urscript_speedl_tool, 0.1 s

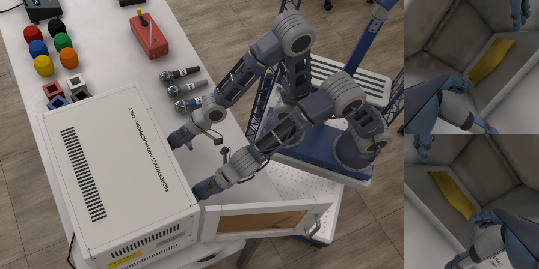R -20 1269 654, -12 99 -6, -89 -13 -43, 81, tips 13 -10 103, 17 89 104, 3 90 105, -10 90 102. L 56 1265 496, -12 99 -5, 90 14 41, 81, tips 13 11 103, 17 -85 105, 3 -90 105, -10 -90 102. Camera 1395, 4 87 50, 100 -5 0

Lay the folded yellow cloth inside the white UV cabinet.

speedl(in_tool([-0.012, -0.077, -0.040, 0.20, -0.01, 0.02]), a=5) # right
rq_move(0) # right
set_thumb([0.000, 0.000, 0.000]) # right
set_index([0.000, 0.000, 0.000]) # right
set_middle([0.000, 0.000, 0.000]) # right
set_ring([0.000, 0.000, 0.000]) # right
speedl(in_tool([-0.004, 0.065, -0.027, -0.17, -0.03, 0.03]), a=5) # left
rq_move(0) # left
set_thumb([0.000, 0.000, 0.000]) # left
set_index([0.000, 0.000, 0.000]) # left
set_middle([0.000, 0.000, 0.000]) # left
set_ring([0.000, 0.000, 0.000]) # left
